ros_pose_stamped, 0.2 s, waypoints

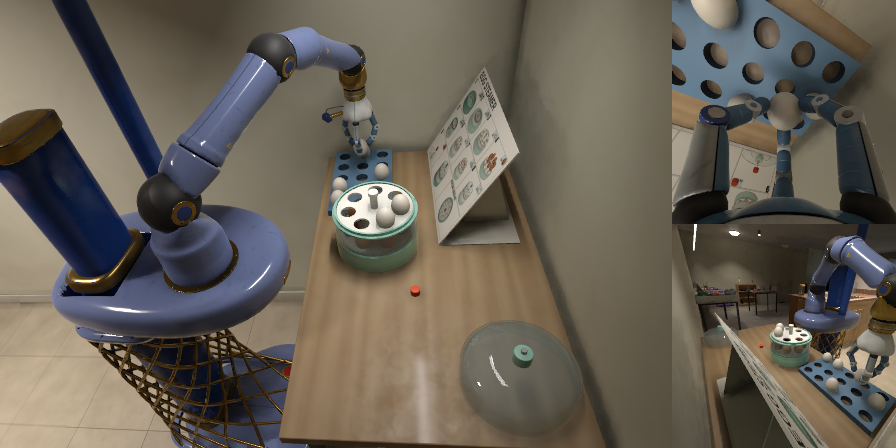R 338 531 103, 0 0 -100, 0 100 0, 37, tips 0 -26 146, 24 14 147, -22 13 146. Base. Camera 518 -543 780, -20 72 -67, 98 15 -13
pose: {position: {x: 0.3384, y: 0.5309, z: 0.1035}, orientation: {x: 0.001, y: 1.000, z: 0.001, w: 0.001}}
gripper: {position: 0.0368}
thumb: {thumb_x: 0.0000, thumb_y: -0.0265, thumb_z: 0.1460}
index: {index_x: 0.0235, index_y: 0.0136, index_z: 0.1468}
middle: {middle_x: -0.0222, middle_y: 0.0126, middle_z: 0.1461}
base: {forward: 0.0000, left: 0.0000, turn_left: 0.000}

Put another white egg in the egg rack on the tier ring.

pose: {position: {x: 0.3411, y: 0.5229, z: 0.1312}, orientation: {x: 0.006, y: 1.000, z: 0.001, w: 0.001}}
gripper: {position: 0.0219}
thumb: {thumb_x: 0.0000, thumb_y: -0.0227, thumb_z: 0.1447}
index: {index_x: 0.0171, index_y: 0.0105, index_z: 0.1442}
middle: {middle_x: -0.0163, middle_y: 0.0096, middle_z: 0.1441}
base: {forward: 0.0001, left: -0.0002, turn_left: 0.000}
